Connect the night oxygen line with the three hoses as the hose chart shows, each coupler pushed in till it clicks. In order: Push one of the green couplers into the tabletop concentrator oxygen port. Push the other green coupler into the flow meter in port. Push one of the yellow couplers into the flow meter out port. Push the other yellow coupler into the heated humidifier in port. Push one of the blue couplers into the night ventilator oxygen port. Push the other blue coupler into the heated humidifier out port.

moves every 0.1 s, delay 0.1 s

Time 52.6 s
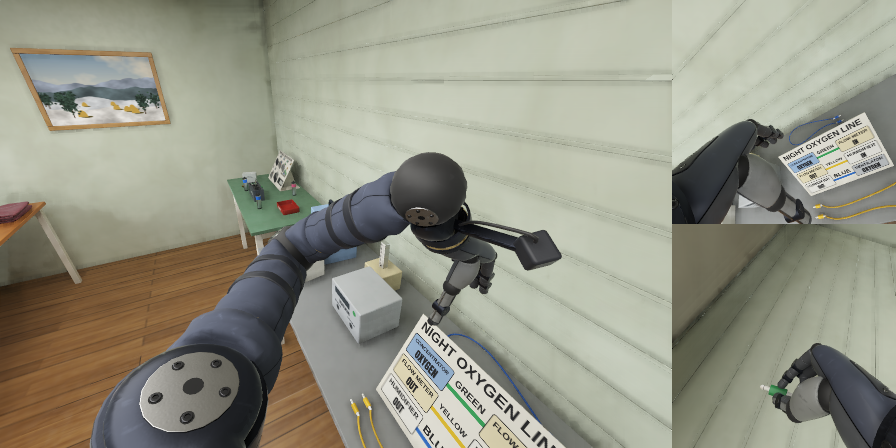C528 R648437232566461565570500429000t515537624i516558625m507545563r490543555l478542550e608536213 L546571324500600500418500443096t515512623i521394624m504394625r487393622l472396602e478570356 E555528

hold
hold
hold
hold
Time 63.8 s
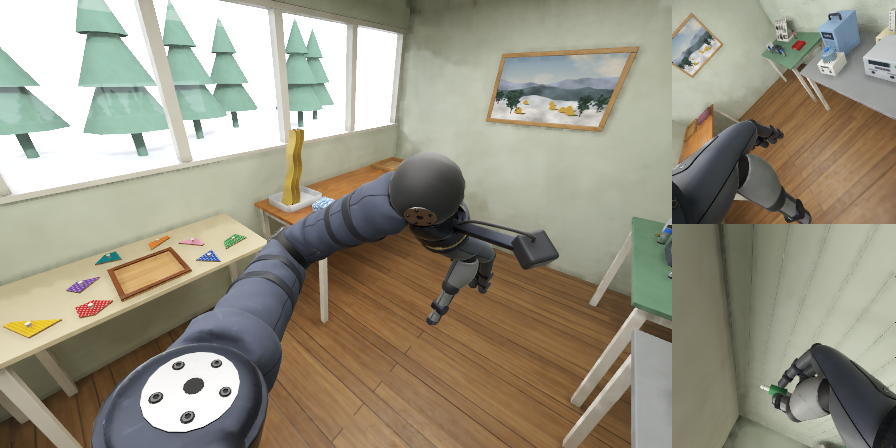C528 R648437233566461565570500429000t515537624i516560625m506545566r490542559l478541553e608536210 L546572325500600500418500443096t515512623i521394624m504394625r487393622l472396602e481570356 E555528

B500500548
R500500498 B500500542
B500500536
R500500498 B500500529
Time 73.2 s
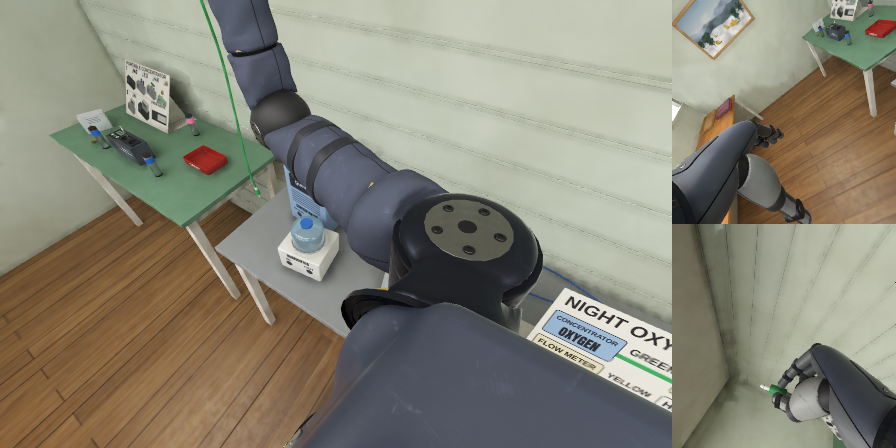C550 R437459403417468546548500588000t516537624i516560625m506544567r490542560l478541554e479554349 L389563235500600500584500446096t515512623i521394624m504394625r487393622l472396602e386561161 E442550

R503521526499502499500
R501518522499502499500
R501512515
R500506507500501499500
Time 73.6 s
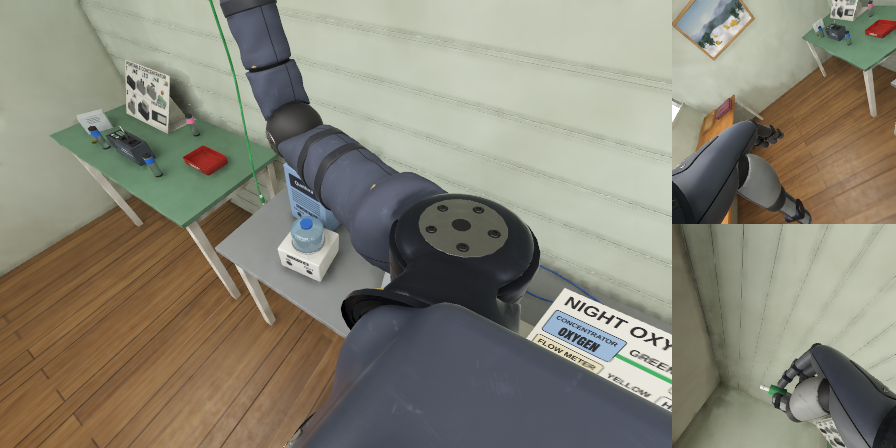C550 R438469416418470549552500586000t515537624i516559625m506544567r490542560l478541554e483559350 L389563235500600500584500446096t515512623i521394624m504394625r487393622l472396602e386562160 E442550

hold
hold
hold
hold
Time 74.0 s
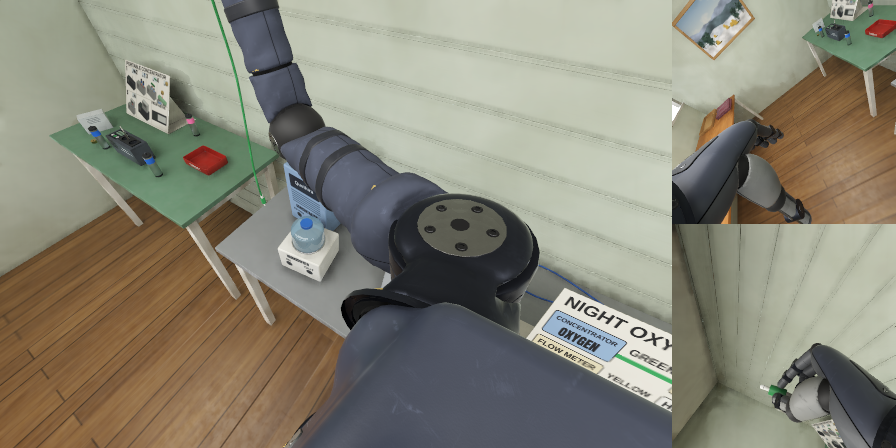C550 R438471418418471550552500585000t515537624i516559625m506544567r490542560l478541554e484560351 L389563235500600500584500446096t515512623i521394624m504394625r487393622l472396602e386562160 E442550

R500500500
hold
hold
hold
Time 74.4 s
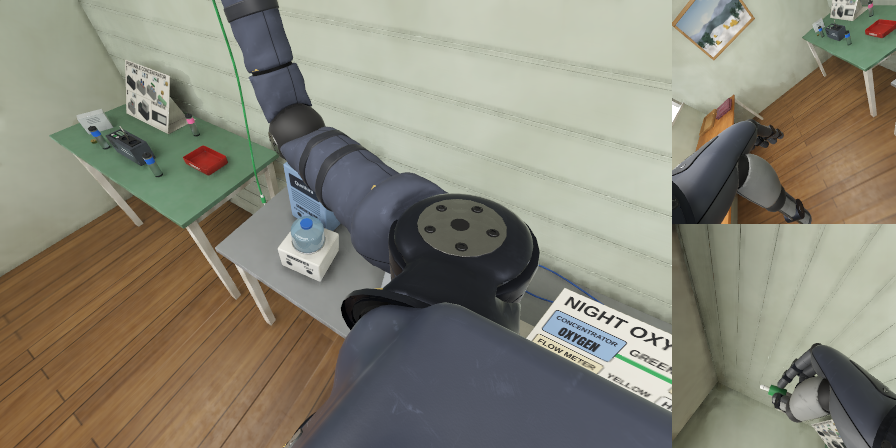C550 R438471418418471550552500585000t515537624i516559625m506544567r490542560l478541554e484560351 L389563235500600500584500446096t515512623i521394624m504394625r487393622l472396602e386562160 E442550

hold
hold
hold
hold
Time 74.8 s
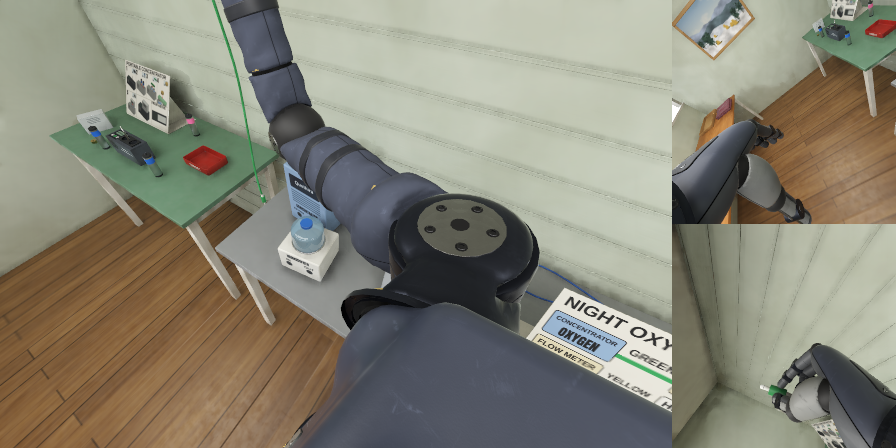C550 R438471418418471550552500585000t515537624i516559625m506544567r490542560l478541554e484560351 L389563235500600500584500446096t515512623i521394624m504394625r487393622l472396602e386562160 E442550

hold
hold
hold
hold
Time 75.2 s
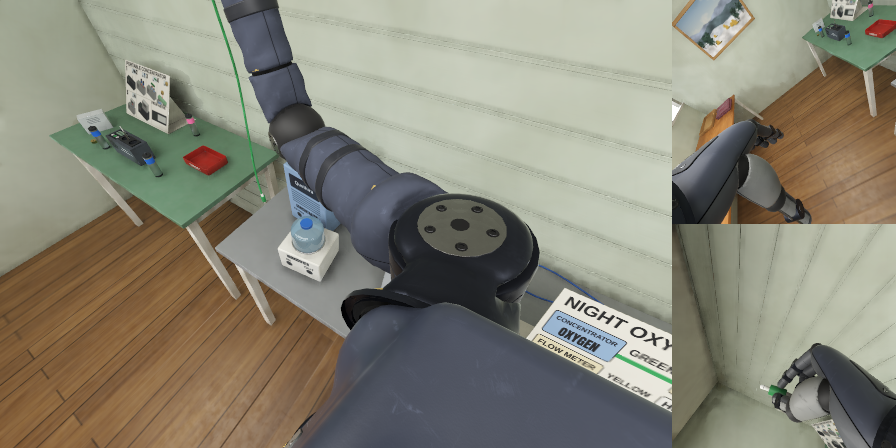C550 R438471418418471550552500585000t515537624i516559625m506544567r490542560l478541554e484560351 L389563235500600500584500446096t515512623i521394624m504394625r487393622l472396602e386562160 E442550

hold
hold
hold
hold
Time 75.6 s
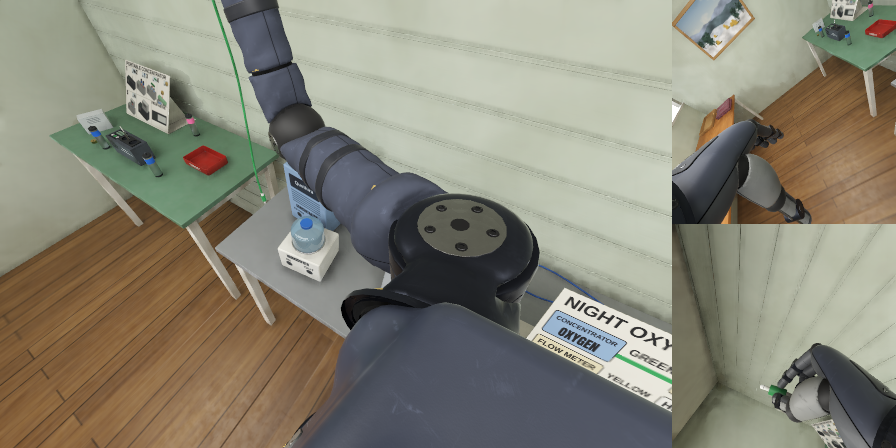C550 R438471418418471550552500585000t515537624i516559625m506544567r490542560l478541554e484560351 L389563235500600500584500446096t515512623i521394624m504394625r487393622l472396602e386562160 E442550

hold
hold
hold
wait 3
R500504500e501504501 L500504500e500504500
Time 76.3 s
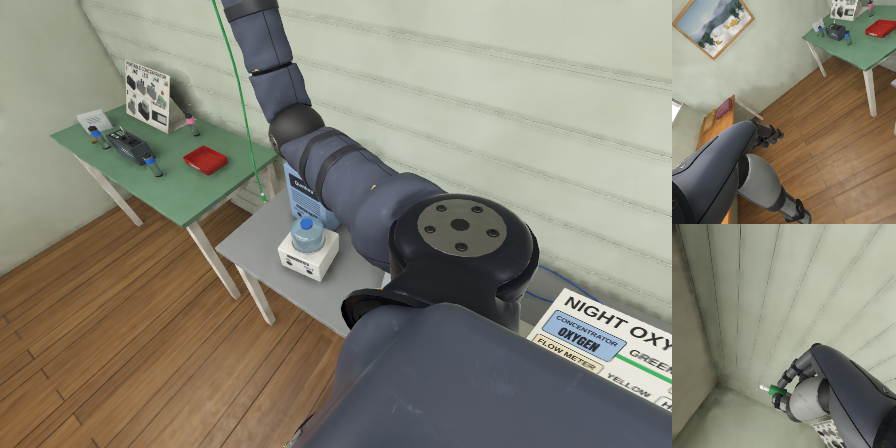C550 R438471418418471550552500585000t515537624i516559625m506544567r490542560l478541554e484560351 L389563235500600500584500446096t515512623i521394624m504394625r487393622l472396602e386562160 E442550

R500510500e501510501 L500510500e500510500
R500516500e500516500 L500516500e500517501
R500521500e501521500 L500521500e501520499
R500523500e501523500 L500523500e501521498
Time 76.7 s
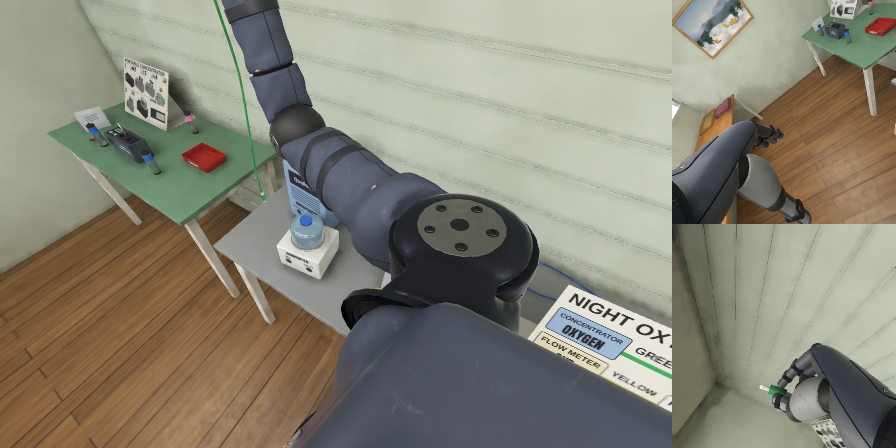C550 R438471418418471550552500585000t515537624i516559625m506544567r490542560l478541554e484559351 L389564235500600500584500446096t515512623i521394624m504394625r487393622l472396602e386561160 E442550

R501522500e500523500 L500522500e501521498
R501520500e500521500 L500520500e500520499
R500519500e500520500 L501520499e500520500
R500520500t500503499e500520500 L501520499e500521501
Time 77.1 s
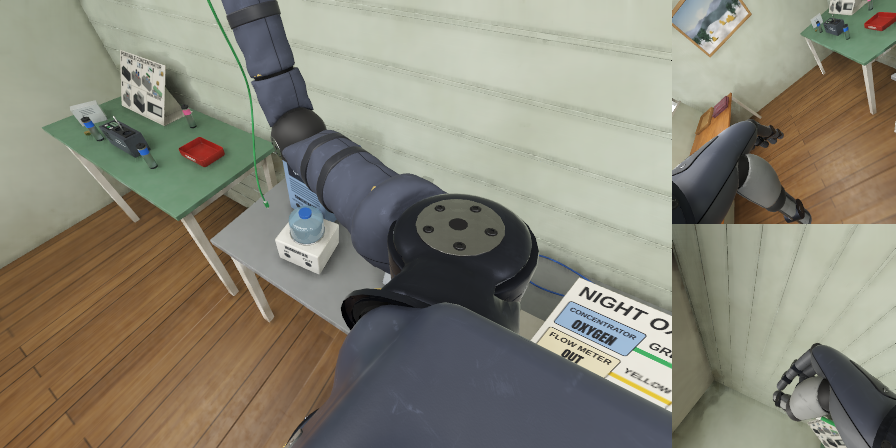C550 R438472418418471550552500585000t516540623i517555624m506544567r490542560l478541554e484561351 L389565235500600500584500446096t515512623i521394624m504394625r487393622l472396602e387561160 E442550

R500520500t500503499i500499499m500501500r500500499l501500499e500521500 L500520500e500520500
R500492500m500501499e497493500 L500492500e498496505
Ri500499500e500483500 L500483500e500483501
hold
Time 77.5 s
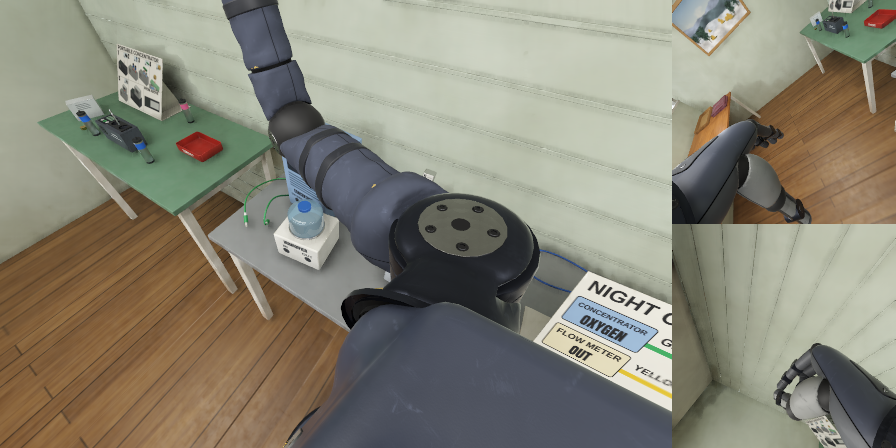C550 R438469418419470550552500585000t516542623i517555624m506544566r490542559l479541553e484561351 L389562235500600500584500446096t515512623i521394624m504394625r487393622l472396602e387563160 E442550

hold
hold
Rt500502499i500498499r500500499
Rt499500501i499499501m500499509r500498507l500498506
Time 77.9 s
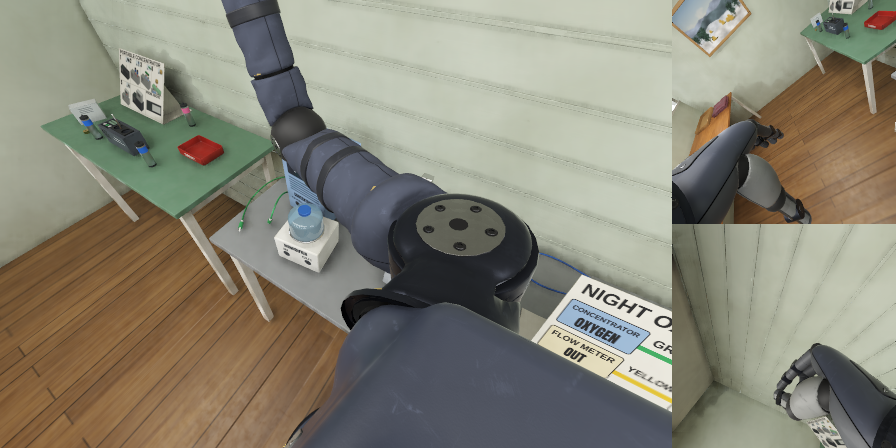C550 R438472418419471550552500585000t516542623i517555624m506544566r490542559l479541553e484561351 L389565235500600500584500446096t515512623i521394624m504394625r487393622l472396602e386562160 E442550

Rt499500502
Ri500498501r500499506l500499505
Rt500502500i501496500
Rt500503499i500497499
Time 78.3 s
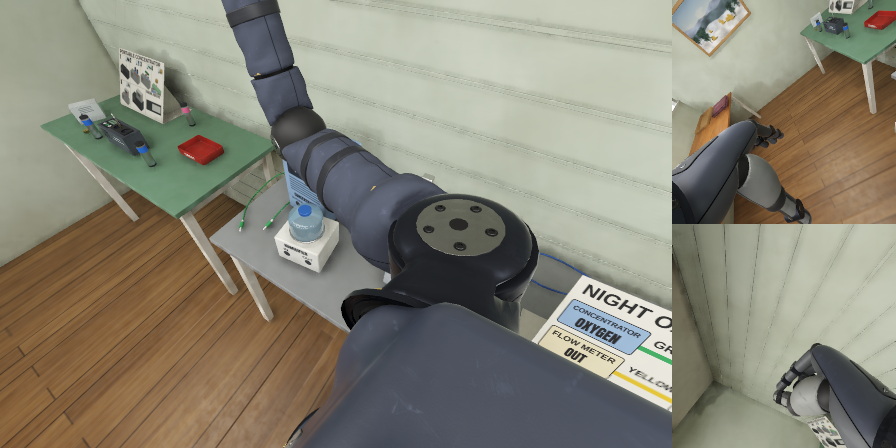C550 R438472418418471550552500585000t515541625i516555626m506543574r490540566l479539559e484561351 L389565235500600500584500446096t515512623i521394624m504394625r487393622l472396602e387562160 E442550

Rt501508497i501493497m500500498r500500499l500501499
Rt501513496i502489496m500500497r500500497l501500497
R499506497499501499500t502517494i503484494m500500497l501500497
R498514493498501498500t502517493i503484493m500500497r500500497l501501497
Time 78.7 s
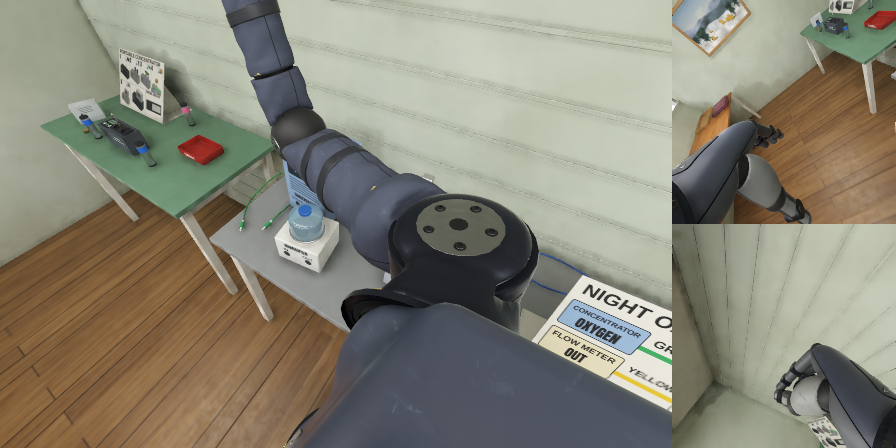C550 R438472418419471550553500585000t515543624i517553625m506544572r490540564l479539557e484561351 L389565235500600500584500446096t515512623i521394624m504394625r487393622l472396602e387562160 E442550

R496525489497502496500i502483493m500500497r500500497l501500498
R495535486496503495500m500500497r500500497l500500498
R494540484496504494500m500500497r500500497l500500498e504529494
R495541484496504493500m500500497r500501497l500500498
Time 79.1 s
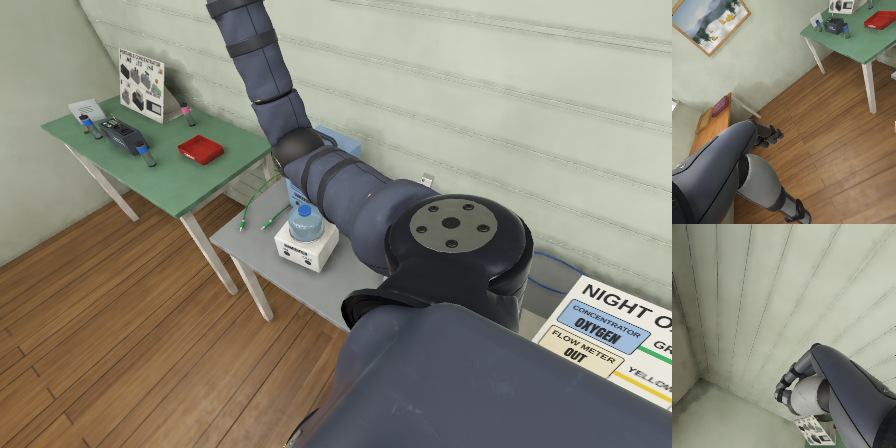C550 R436485413419479555556501583000t514544624i516553626m506544569r490540560l479539554e484569349 L389565235500600500584500446096t515512623i521394624m504394625r487393622l472396602e387562160 E442550

R496540484496504493500m500500497r500501497l500501498
R496539484495503494500m500500497l500501498
R496539484495503494500m500500497r500501498e504524490
R496540485495504494500m500501498l500501499
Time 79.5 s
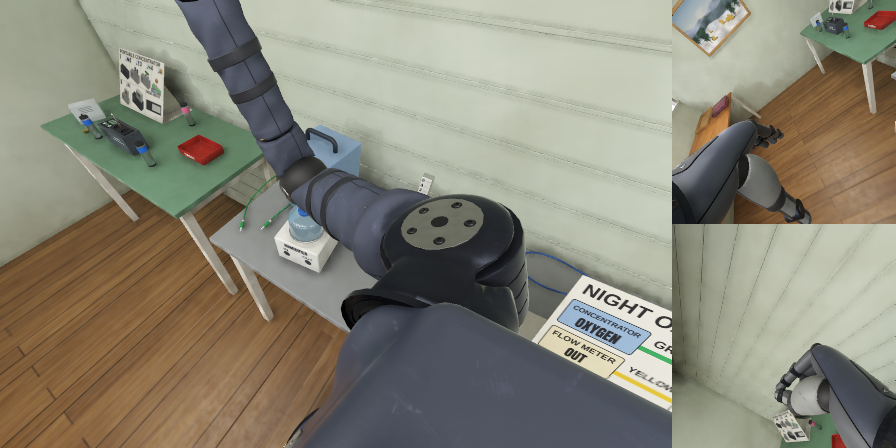C550 R434503406421491560560501580000t514544624i517553626m507544565r490541557l479541552e485581345 L389564235500600500584500446096t515512623i521394624m504394625r487393622l472396602e387562160 E442550

R497540487496504494500r499501499
R497540488496503493500m500501499r499501499e507522491
R498539488494504493500r499502499
R500539488493506493500
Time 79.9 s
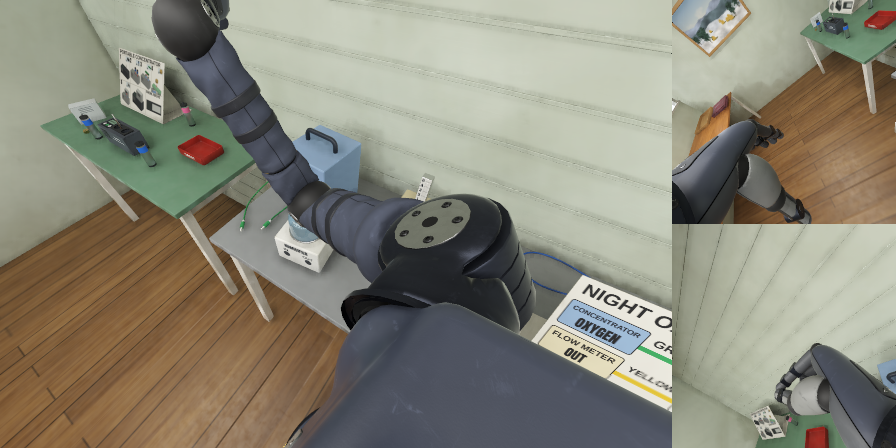C550 R433521400424502565565500576000t514544624i517553626m507545563r490542556l478541551e488592341 L389565235500600500584500446096t515512623i521394624m504394625r487393622l472396602e387562160 E442550

R500538487493507493500r500501500e503515489
R501539487492507493500
R503539487491508493500
R503539486490508492500
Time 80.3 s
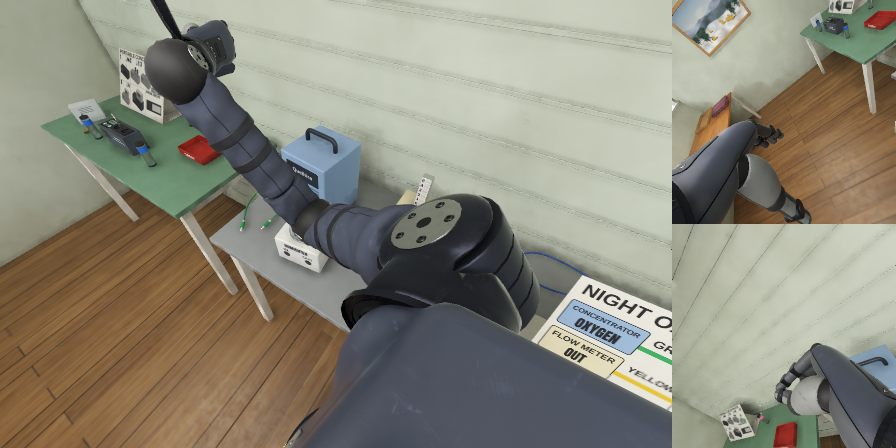C550 R433537395431515570571501570000t514544624i517553626m507545563r490543556l478541551e489599336 L389565235500600500584500446096t515512623i521394624m504394625r487393622l472396602e387562160 E442550

R503538487490508492500e500511489
R504539487491508492500
R506540488491508492500e496517478
R507541488491507493500
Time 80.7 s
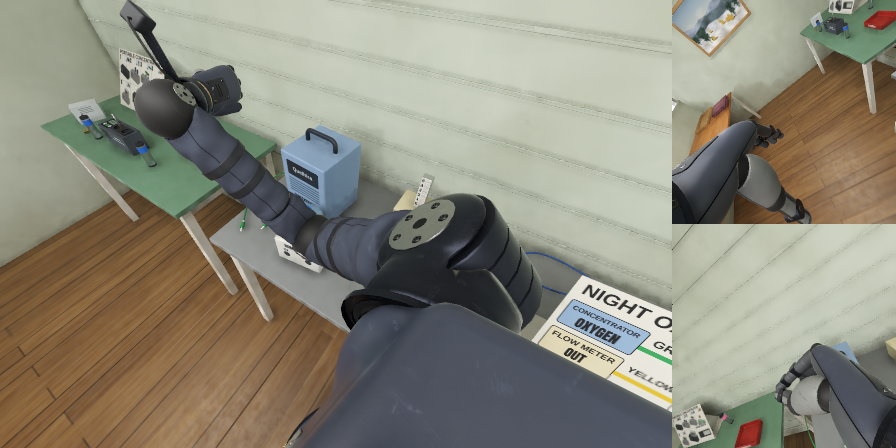C550 R436557389444535575580501559000t514544624i517553626m507545563r490543556l478541551e489605330 L389565235500600500584500446096t515512623i521394624m504394625r487393622l472396602e387562160 E442550

R507537489492507494500
R506529492494506494500
R503518495496504496500
R501507498
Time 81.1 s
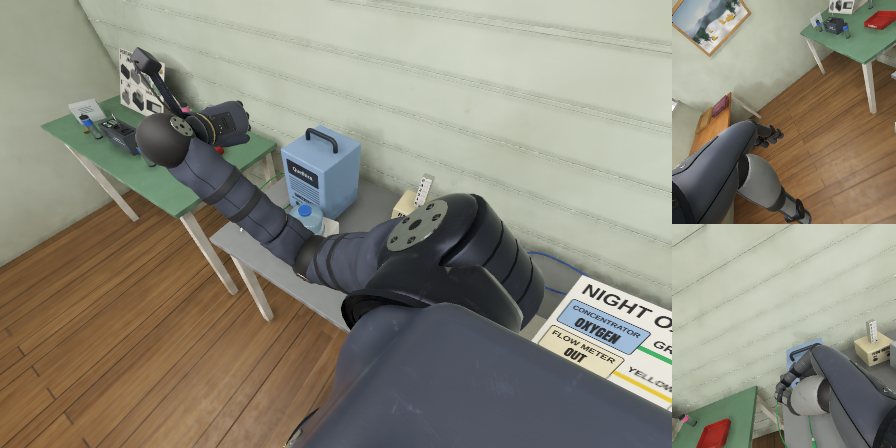C550 R439572385455548575586499552000t514544624i517553626m507545563r490543556l478541551e489611322 L389565235500600500584500446096t515512623i521394624m504394625r487393622l472396602e387562160 E442550

hold
hold
Ri503484493
Rt502514495i502488495
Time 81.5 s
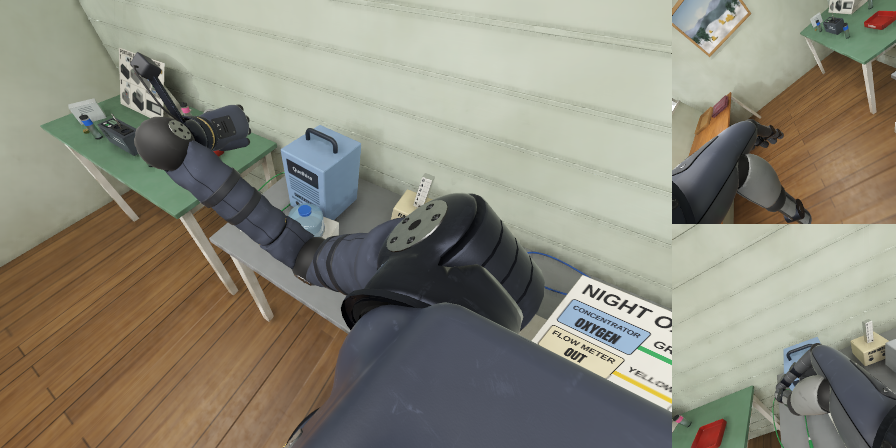C550 R439573385456548575586500551000t514544624i517553626m507545563r490543556l478541551e489611321 L389565235500600500584500446096t515512623i521394624m504394625r487393622l472396602e387562160 E442550

Rt501498501i499505501m500500502
Rt500480504i497530503m500499505r500499502l500500501
Rt498456502i498543501m500500506r500498506l501499503
Rt501451498i499536498m500499508r500498508l501498506
Ri500524495m500499507r500499504l500499504
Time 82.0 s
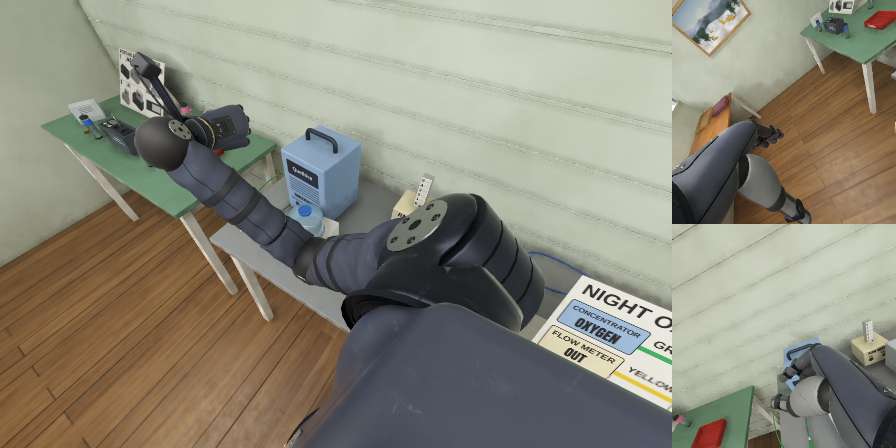C550 R439573385456548575586500551023t514524628i515581629m507544567r490542558l478541552e489611321 L389565235500600500584500446096t515512623i521394624m504394625r487393622l472396602e387562160 E442550

Rt501482496i500514496r500500502
Rr500500502l500500502
Rr500499503
Rr500500502
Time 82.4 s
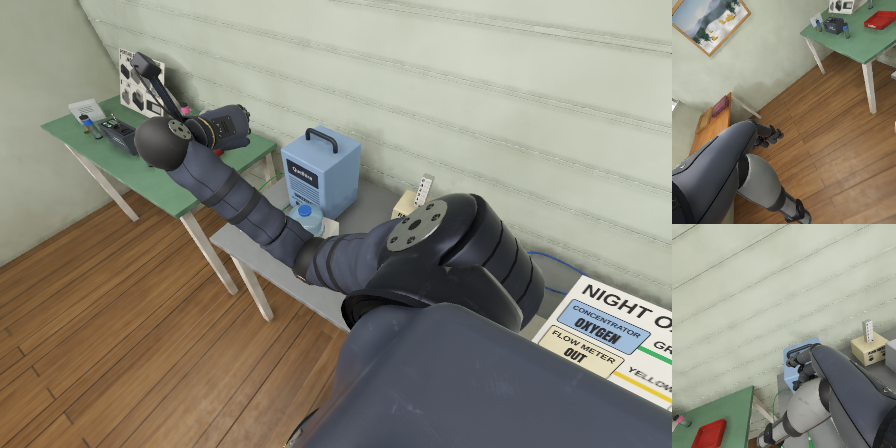C550 R439573385456548575586500551069t515489623i515602625m507543574r490541564l478540557e489611321 L389565235500600500584500446096t515512623i521394624m504394625r487393622l472396602e387562160 E442550

Rr500500501l500500501
Rl500500501
hold
B505500500
Rl501499501 B515500500
B527500500
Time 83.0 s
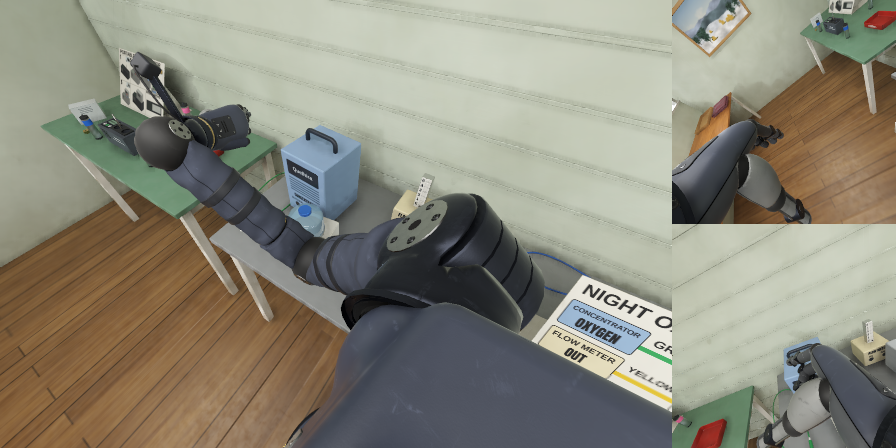C550 R439573385455548575586500551070t515488623i515603624m507543574r490541566l478540559e488611322 L389565235500600500584500446096t515512623i521394624m504394625r487393622l472396602e386562160 E442550

B537500499
B546500499
B554500499
B560500500
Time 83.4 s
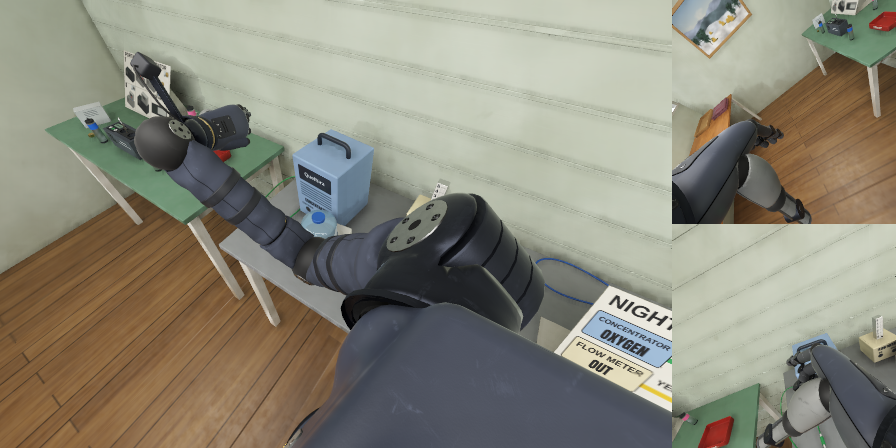C550 R439573385455548575586500551070t515488623i515603624m507543574r490541566l479539560e488611322 L389565235500600500584500446096t515512623i521394624m504394625r487393622l472396602e386562160 E442550

B563500499
B564500499
B563500499
B559500499
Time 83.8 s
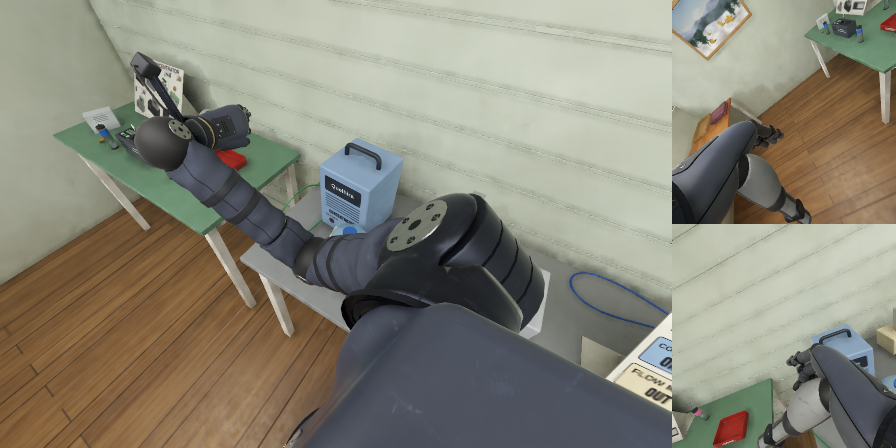C550 R439573385456548575586500551070t515488623i515603624m507543574r490541566l479539560e489611321 L389565235500600500584500446096t515512623i521394624m504394625r487393622l472396602e387562160 E442550

B553500499
B546500500
B538500500
B527500500
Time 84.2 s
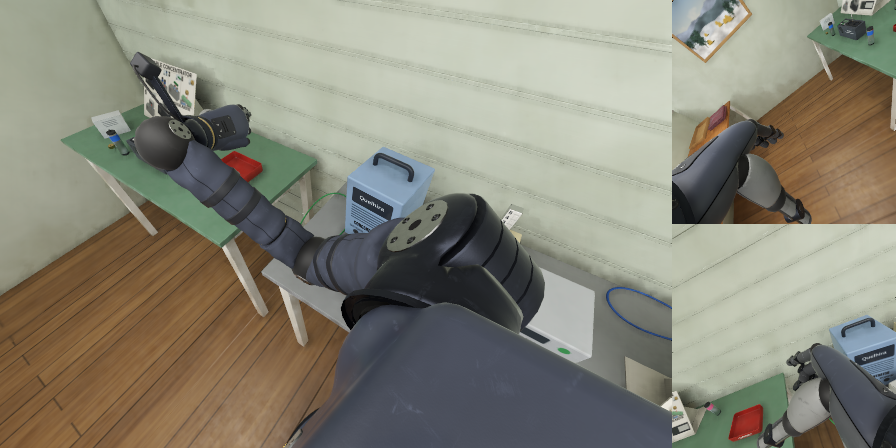C550 R439573384456549575586499551070t515488623i515603624m507543574r490541566l479539560e490611321 L389565235500600500584500446096t515512623i521394624m504394625r487393622l472396602e388562159 E442550

B515500500
hold
hold
hold
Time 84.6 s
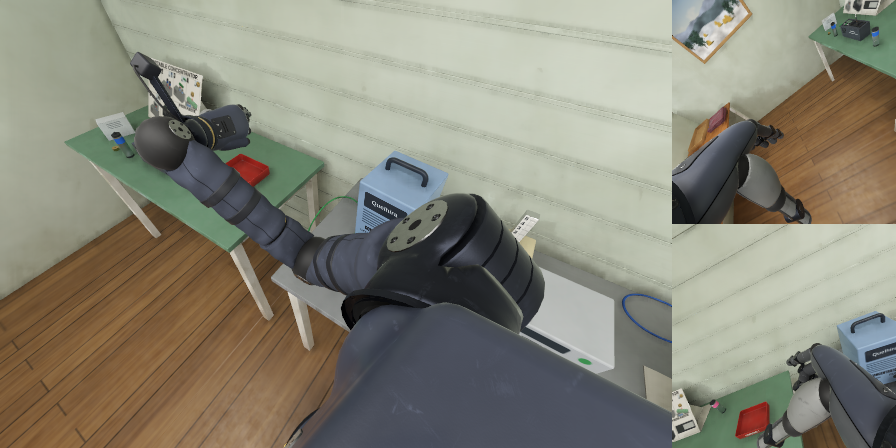C550 R439573384456549575586499551070t515488623i515603624m507543574r490541566l479539560e490611321 L389565235500600500584500446096t515512623i521394624m504394625r487393622l472396602e388562159 E442550

hold
hold
hold
hold
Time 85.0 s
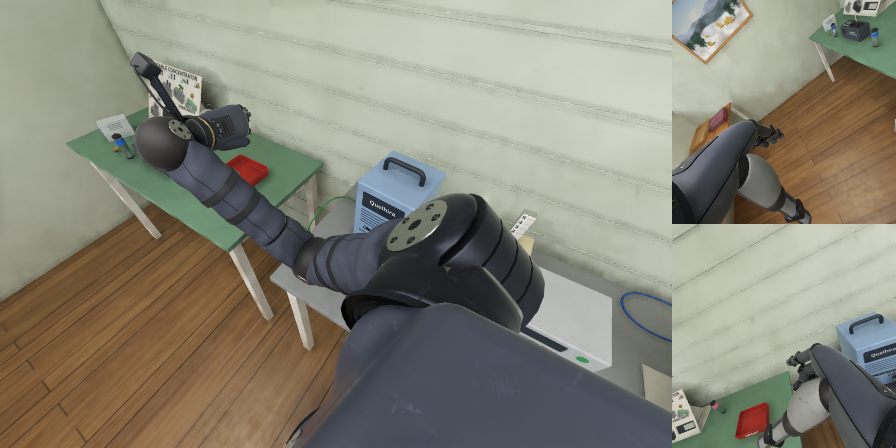C550 R439573385455548575586500551070t515488623i515603624m507543574r490541566l479539560e489611321 L389565235500600500584500446096t515512623i521394624m504394625r487393622l472396602e387562160 E442550

hold
hold
hold
hold
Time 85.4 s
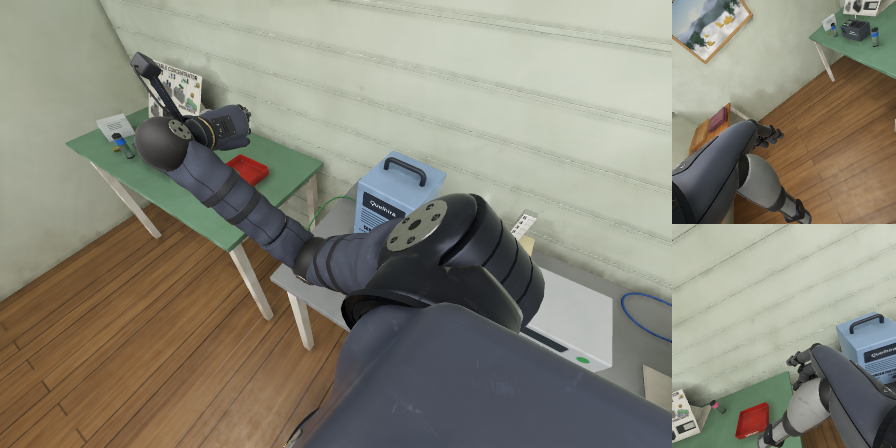C550 R439573385456548575586500551070t515488623i515603624m507543574r490541566l479539560e488611321 L389565235500600500584500446096t515512623i521394624m504394625r487393622l472396602e386562160 E442550

hold
hold
hold
hold
